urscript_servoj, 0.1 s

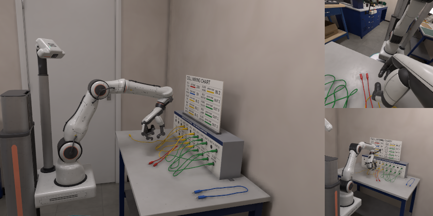R joints -4 20 81 -68 141 140, 527 -60 117, 13 -36 -92, -99 5 -16, 9, tips 25 45 154, 25 89 157, 9 62 106, -14 57 94, -30 55 85. Torso joints 284. Base. Camera 66 -1282 573, 37 91 -20, 93 -37 4
servoj([-0.0775, 0.3456, 1.4163, -1.1885, 2.4682, 2.4419])
rq_move(238)
set_thumb([0.025, 0.045, 0.154])
set_index([0.025, 0.089, 0.157])
set_middle([0.009, 0.062, 0.106])
set_ring([-0.014, 0.057, 0.094])
set_little([-0.030, 0.055, 0.085])
set_torso([0.284])
set_base([0.000, 0.000, 0.0000])

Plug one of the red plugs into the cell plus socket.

servoj([-0.0325, 0.4086, 1.4103, -1.1762, 2.5245, 2.5036])
set_middle([0.008, 0.061, 0.105])
set_ring([-0.014, 0.057, 0.093])
